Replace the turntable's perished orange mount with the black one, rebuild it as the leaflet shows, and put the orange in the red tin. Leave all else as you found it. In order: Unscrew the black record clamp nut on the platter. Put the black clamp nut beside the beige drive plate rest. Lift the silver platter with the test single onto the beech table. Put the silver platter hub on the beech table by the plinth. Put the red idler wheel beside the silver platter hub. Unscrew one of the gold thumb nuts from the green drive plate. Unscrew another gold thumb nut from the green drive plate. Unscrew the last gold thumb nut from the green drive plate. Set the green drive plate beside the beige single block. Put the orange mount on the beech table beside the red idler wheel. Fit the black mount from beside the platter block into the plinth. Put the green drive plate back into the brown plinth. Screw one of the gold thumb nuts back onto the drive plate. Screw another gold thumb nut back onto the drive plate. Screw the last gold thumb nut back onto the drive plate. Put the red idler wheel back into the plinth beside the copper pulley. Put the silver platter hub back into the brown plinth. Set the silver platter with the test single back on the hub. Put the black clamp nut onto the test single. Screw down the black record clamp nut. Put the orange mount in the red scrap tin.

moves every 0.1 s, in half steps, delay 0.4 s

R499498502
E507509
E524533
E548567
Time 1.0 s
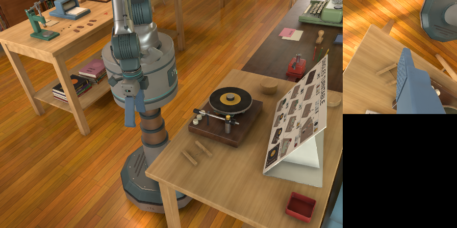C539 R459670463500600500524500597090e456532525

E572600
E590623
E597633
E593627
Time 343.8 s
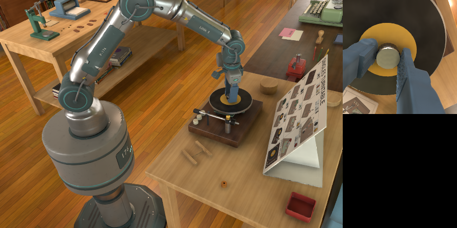C539 R546698514501599512509488599032e466582496

R506498483499620499500
R502498482500620500500
R499500480500620500500
R495500481500620500500
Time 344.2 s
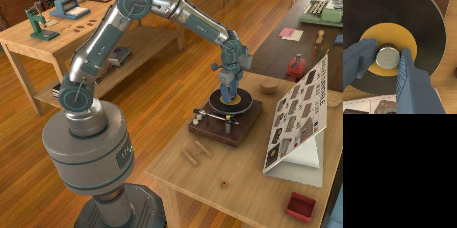C539 R549698512510599507582488555032e464580497

R491500483500620500500
R487500485500620500500
R486500487500612500515
R490498493500572500505
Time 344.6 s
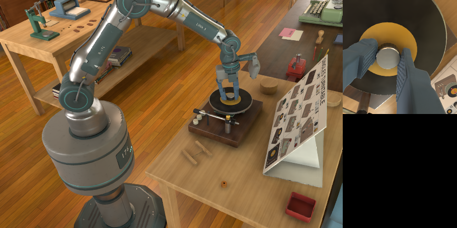C539 R550698509512599498597488481032e464580498

R498498496499518502510
R506496501499454502500
R512496507500406500500
R511494511501384498500
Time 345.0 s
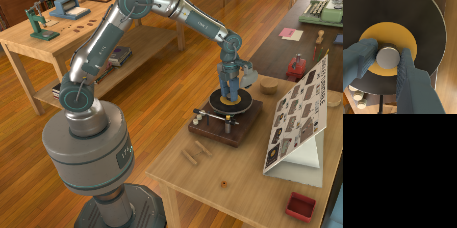C539 R548698506507599490550488414033e465581499

R507496515502380499500
R503496519500378500500
R498496521500378500500
R493496520502380498500
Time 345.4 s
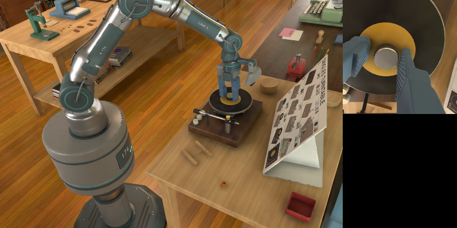C539 R550698507510599493582488444042e465581499

R488496518502380498500
R485496515500380500500
R482498511500380500500
R478498508501380502500
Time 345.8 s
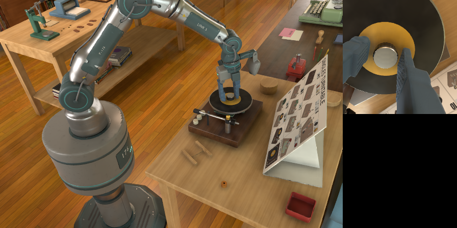C539 R550698512511599503595488529042e465581498

R477498503501380502500
R477498498500380500500
R476498493502380500500
R477498490502380500500
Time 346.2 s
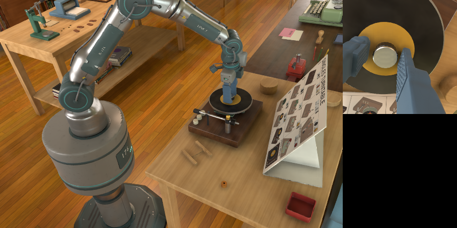C539 R547698515505599511537488592042e465581497

R482498486499380502500
R486498482497380500500
R488496481500380500500
R493496479500380500500
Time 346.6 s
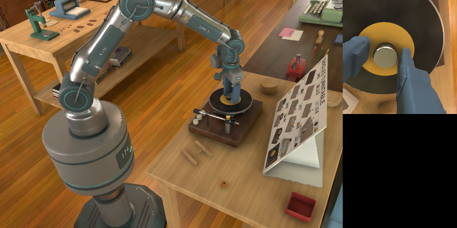C539 R542698514493599510442488581042e467582497

R498498478500380500500
R501498478498380500500
R506498479498380500500
R509496482500380500500
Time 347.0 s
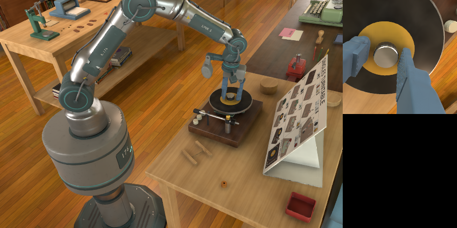C539 R540698510488599501401488505042e468583498

R513496485500380500500
R518496490499380499500
R518498495499388498495
R510498499499430498500
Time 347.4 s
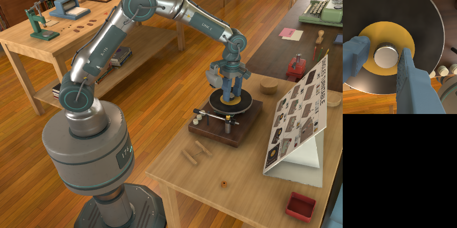C539 R542698506492599491434488426042e467583499

R502500500500476498486
R498500502
R498500500
R498500500
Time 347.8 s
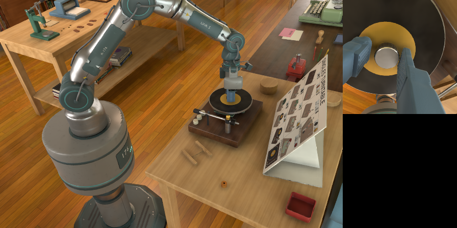C539 R545698505500599488499488401037e466583499

R498500500500500500492
hold
hold
R490500502502550500500
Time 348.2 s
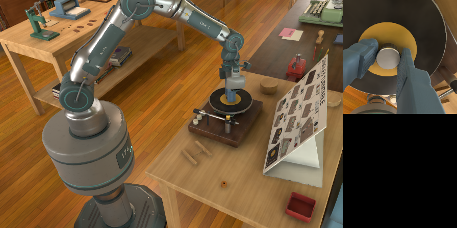C539 R546698506501599488503488401032e466582499

R484500503502600500500
R482500506500620500500
R484500509500622500500
R487500513500622500500
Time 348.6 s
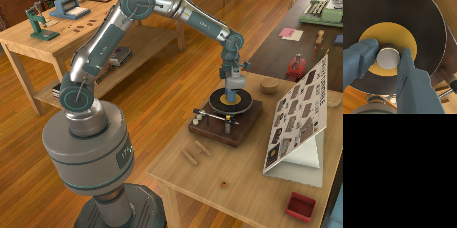C539 R545698506499599488490488401032e466583499

R490500515501622501500
R493500517502622501500
R497500518500624500500
R501500518500624500500
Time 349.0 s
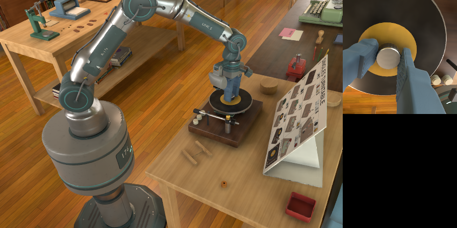C539 R542698507491599492424488436032e468584499

R505500516502622500500
R509500514502620499500
R512498512502622499500
R514498509501622499500
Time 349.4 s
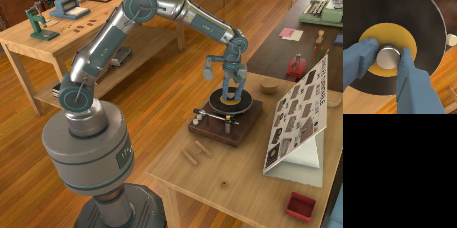C539 R541698511488599502403488520032e468584498

R514498504501622498500
R515500499501620498500
R515500496502620500500
R513500493502620500500
